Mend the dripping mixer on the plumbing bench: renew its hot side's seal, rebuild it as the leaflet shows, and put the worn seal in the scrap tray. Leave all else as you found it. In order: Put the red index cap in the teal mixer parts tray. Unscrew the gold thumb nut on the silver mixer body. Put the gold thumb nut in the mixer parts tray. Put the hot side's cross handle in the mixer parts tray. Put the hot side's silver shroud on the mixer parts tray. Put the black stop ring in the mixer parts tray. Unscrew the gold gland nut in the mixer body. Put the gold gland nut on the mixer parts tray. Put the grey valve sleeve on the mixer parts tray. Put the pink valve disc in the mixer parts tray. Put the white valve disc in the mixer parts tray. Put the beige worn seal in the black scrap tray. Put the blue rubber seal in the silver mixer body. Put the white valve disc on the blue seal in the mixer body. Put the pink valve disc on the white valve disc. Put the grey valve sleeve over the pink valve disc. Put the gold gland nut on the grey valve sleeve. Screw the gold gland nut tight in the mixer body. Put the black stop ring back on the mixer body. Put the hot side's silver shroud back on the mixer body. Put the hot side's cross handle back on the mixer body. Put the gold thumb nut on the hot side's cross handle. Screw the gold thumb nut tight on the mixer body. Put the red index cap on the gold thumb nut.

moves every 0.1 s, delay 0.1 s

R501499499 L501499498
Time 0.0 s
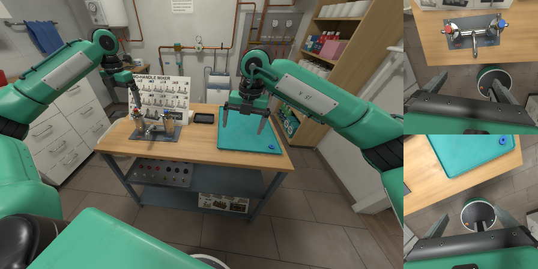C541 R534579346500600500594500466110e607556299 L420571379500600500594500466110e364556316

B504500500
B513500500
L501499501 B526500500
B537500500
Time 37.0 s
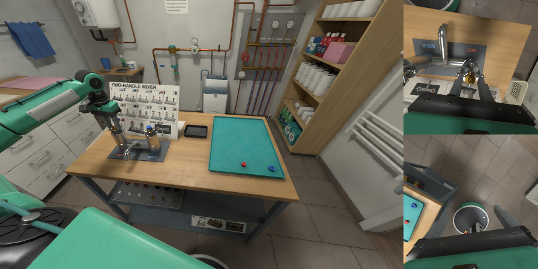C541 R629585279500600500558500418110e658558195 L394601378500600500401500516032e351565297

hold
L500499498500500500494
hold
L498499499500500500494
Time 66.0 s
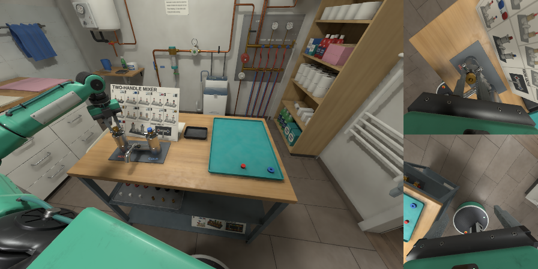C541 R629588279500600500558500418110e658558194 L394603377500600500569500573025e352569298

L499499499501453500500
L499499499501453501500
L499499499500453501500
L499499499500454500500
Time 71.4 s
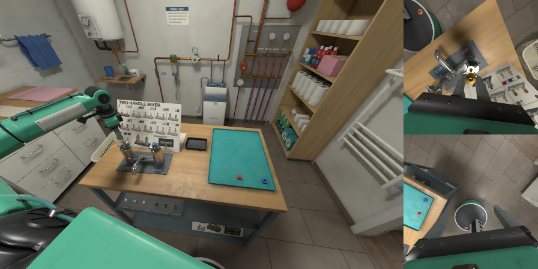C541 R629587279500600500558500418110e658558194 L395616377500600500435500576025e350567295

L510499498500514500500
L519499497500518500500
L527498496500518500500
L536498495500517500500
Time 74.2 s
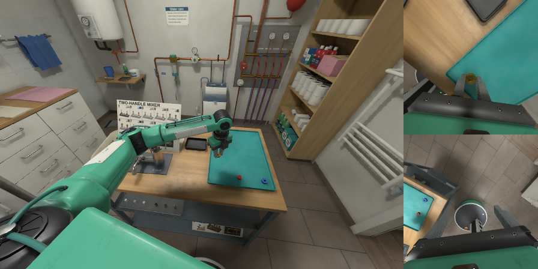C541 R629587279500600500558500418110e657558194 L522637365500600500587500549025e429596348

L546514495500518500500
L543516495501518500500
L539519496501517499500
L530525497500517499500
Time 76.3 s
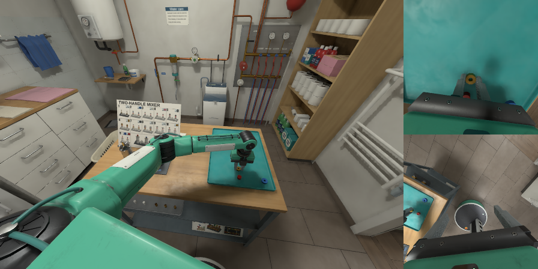C541 R629587279500600500558500418110e657558194 L549662363500600500600500493025e458602345

L499500499501501500519
hold
L499499500500500500500
hold
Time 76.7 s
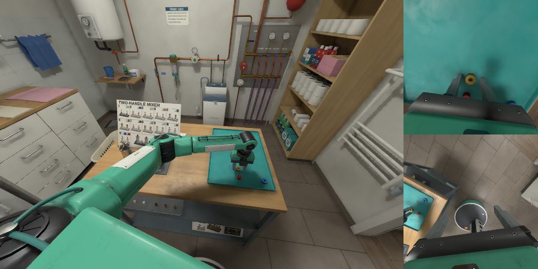C541 R629587279500600500558500418110e657558194 L549663363499600501600501492044e458602344

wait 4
L498499500
hold
hold
L498499499
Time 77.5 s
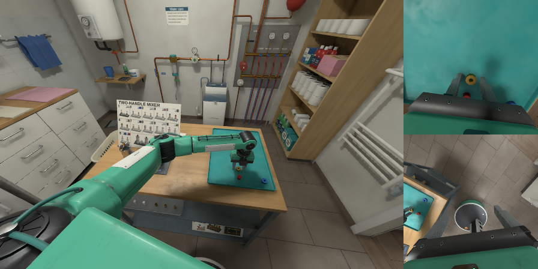C541 R629587279500600500558500418110e657558194 L549663363499600500600501492044e458602345

hold
hold
L499495500
L499489500
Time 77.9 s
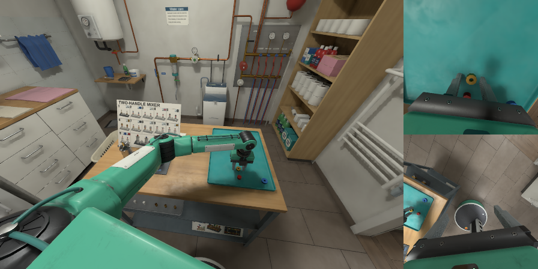C541 R629587279500600500558500418110e657558194 L549662363499600500600501492044e458602345

L499480500
L498473499
L496466499
L491462500e493482508
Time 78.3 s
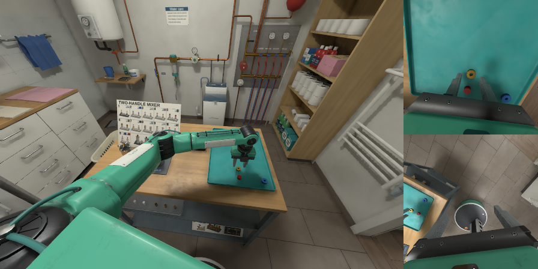C541 R629587279500600500558500418110e657558194 L549653363499600500600501492044e457599346

L482464501
L472471501
L460478503
L451482504500500500540
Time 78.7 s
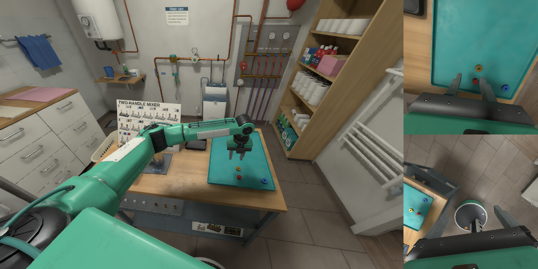C541 R629587279500600500558500418110e657558194 L540639363500600501600500492044e450593349

L447485504500500500540
L447486504499500500536e452492499
L447486504
L446486505
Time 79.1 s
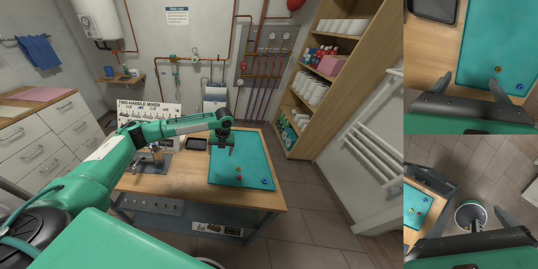C541 R629587279500600500558500418110e657558194 L518633365500600500600500492090e430591350

L446486505
L446486505500500500500
L446486504
L446486504e455487484
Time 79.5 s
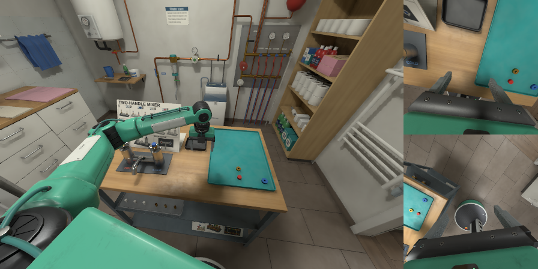C541 R629587279500600500558500418110e657558194 L495627368500600501600500492090e409587346

L446487504
L446486505
L446488504
L447488505
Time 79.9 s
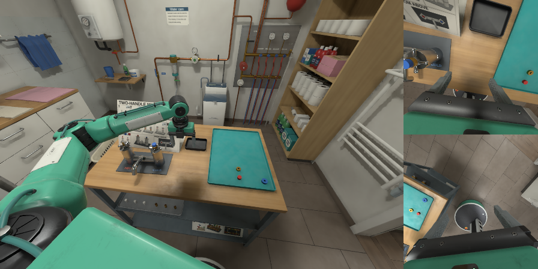C541 R629587279500600500558500418110e657558194 L473622370500600501600500492090e389582337

L447490504
L446491505
L445493505
L445495505
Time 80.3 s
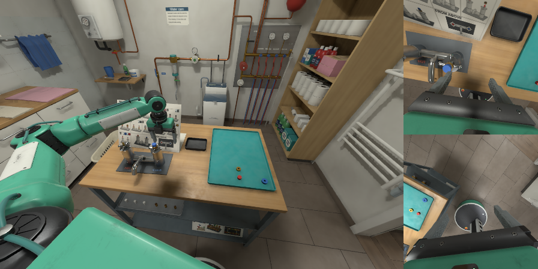C541 R629587279500600500558500418110e657558194 L450618372500600500600500492090e373577326

L445497504
L445499504
L445500504
L446499504
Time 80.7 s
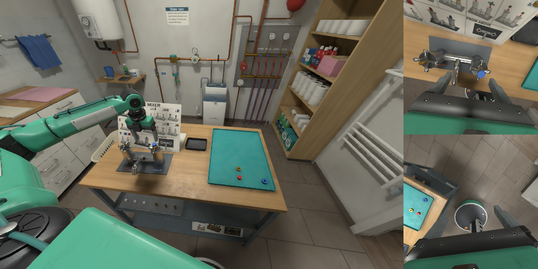C541 R629587279500600500558500418110e657558194 L426618374500600500600500492090e360572312

L447499504
L449499504
L455500504
L463503502
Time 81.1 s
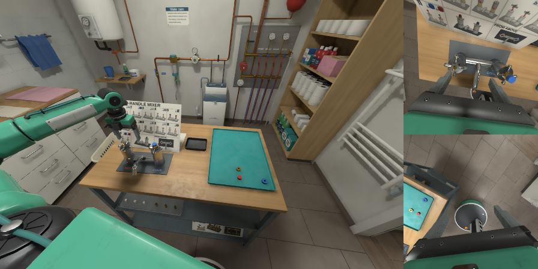C541 R629587279500600500558500418110e658558194 L404618376500600500600500492090e353566300

L475509501
L485516500
L493519500
L498519500
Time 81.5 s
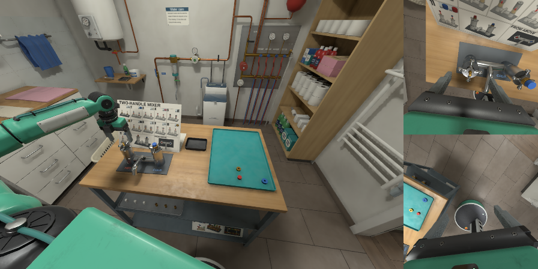C541 R629587279500600500558500418110e658558194 L395623377500600500600500492090e350564295

L500519499
L500518499
L500513499
L500508499
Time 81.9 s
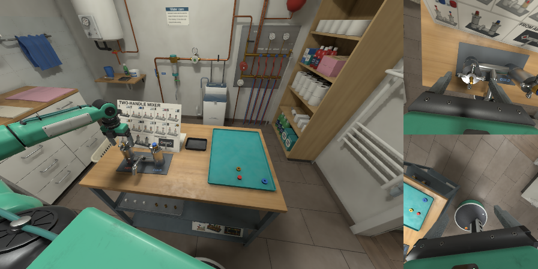C541 R629587279500600500558500418110e658558194 L394631377500600500600500492090e350565295

L500504499
L500503499
hold
hold
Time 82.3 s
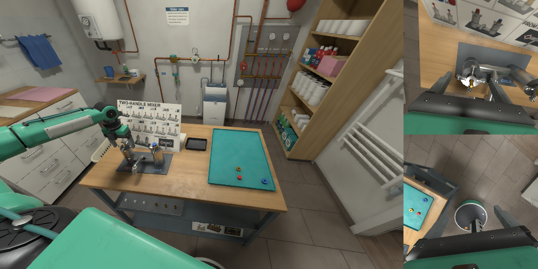C541 R629587279500600500558500418110e658558194 L394633377500600500600500492090e351565296

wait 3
L501499499
hold
L501499499
hold
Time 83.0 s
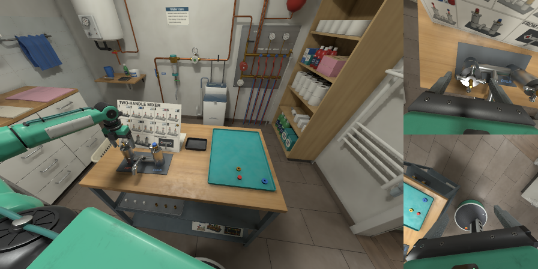C541 R629587279500600500558500418110e658558194 L395633377500600500600500492090e351565296

hold
L500499498500500500494
hold
L501499499500500500494
hold
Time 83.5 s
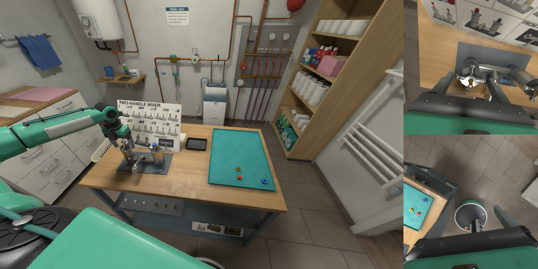C541 R629587279500600500558500418110e658558194 L395633377500600500600500492078e351565296

L500499499500500500494
hold
L500499499500500500494
hold
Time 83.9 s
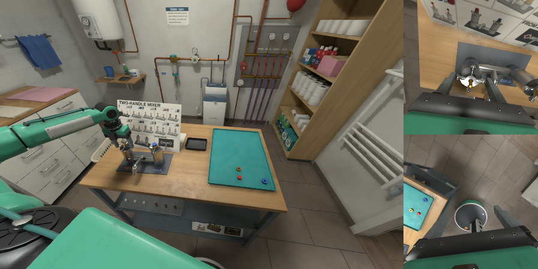C541 R629587279500600500558500418110e658558194 L395633377500600500600500492072e351565296

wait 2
L500498499
L500497499
L500496499
L500495499
L501495499
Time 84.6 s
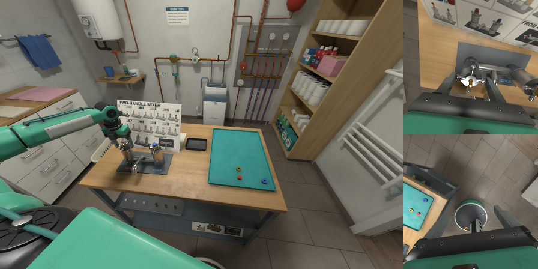C541 R629587279500600500558500418110e658558194 L395633377500600500600500492071e351565296

L501495499
hold
hold
hold
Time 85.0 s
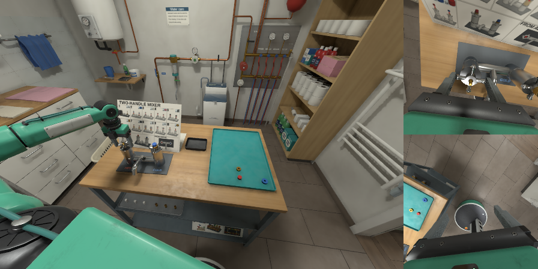C541 R629587279500600500558500418110e658558194 L395632377500600500600500492071e351565296

L500495498
L500491498
L500488499
L500487499
L500486499
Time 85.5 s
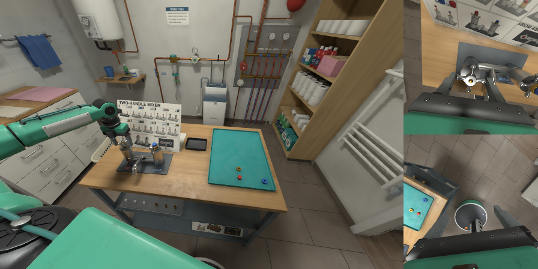C541 R629587279500600500558500418110e658558194 L395629377500600500600500492071e351565295

L500486499
L500485499
L501484499
L504482499
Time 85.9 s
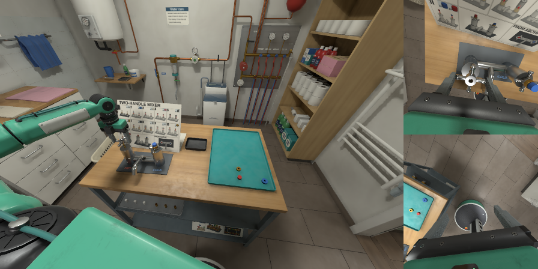C541 R629587279500600500558500418110e658558194 L395623377500600500600500492071e350564295

L509481499
L519486499
L530493499
L541498500e512508522
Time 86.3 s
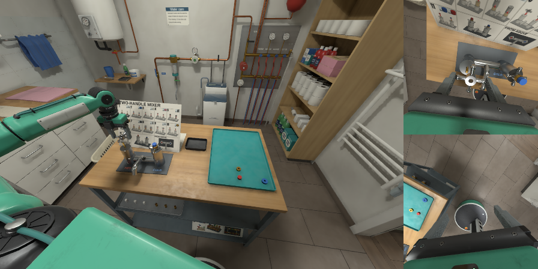C541 R629587279500600500558500418110e658558194 L399617377500600500600500492071e351565297

Re500501503 L548499499
L552499499e518511530
L553499499
L554497499
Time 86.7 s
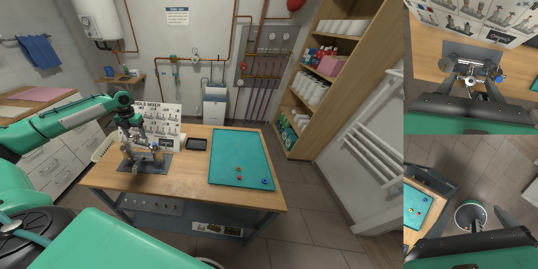C541 R629587279500600500558500418110e658558194 L418616377500600500600500492071e357569308

L554502498
L554502499
L554502499
L554504499
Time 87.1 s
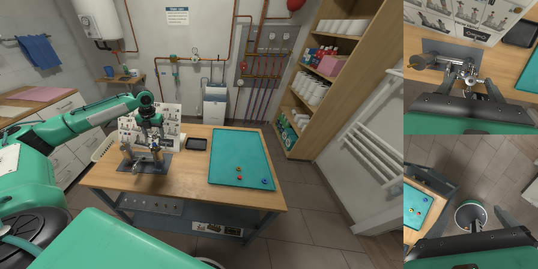C541 R629587279500600500558500418110e658558194 L442616377500600500600500492071e368574322

L554507499
L553509499e538510528
L552511499
L551512500
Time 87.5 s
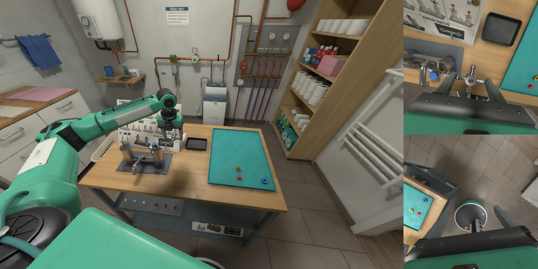C541 R629587279500600500558500418110e657558194 L465619377499600500600501492071e384579334

L551513501
L551514500
L551513499
L551513499
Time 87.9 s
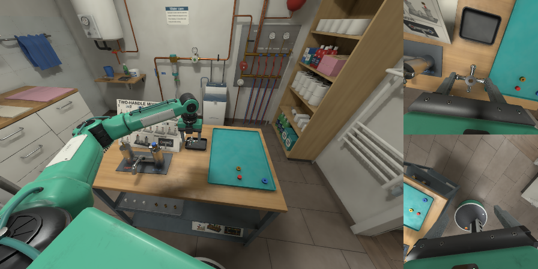C541 R629587279500600500558500418110e657558194 L487625378499600500600501492071e402584344

L551513500e547506512
L552514500
L552514500
L551515499
